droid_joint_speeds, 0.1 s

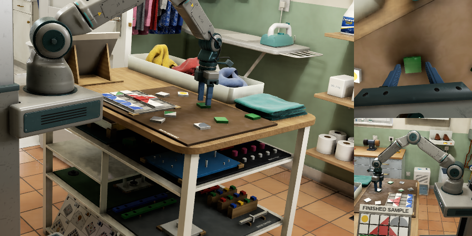R joints 26 54 17 82 -19 47 23, 641 -160 37, 0 0 -100, -43 -90 0, 57. Torso joints 529. Base. Camera -800 -1265 523, 72 62 -30, 67 -74 8

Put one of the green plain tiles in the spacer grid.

[-0.01, 0.03, -0.01, 0.01, -0.01, -0.05, 0.01, 0.48, 0.000, 0.000, 0.000, 0.00]
